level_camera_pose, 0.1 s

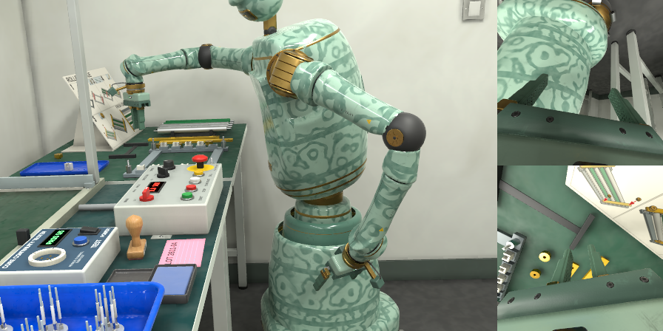R -411 332 1899, 0 100 -1, -67 0 74, 28. L 208 680 1326, -29 78 56, -89 1 -46, 110. Base. Camera 1165, -1 25 97, 100 4 0
R397583725500600499433500574028 L552670582471578556411501454110 B500500500

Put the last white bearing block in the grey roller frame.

B501500569
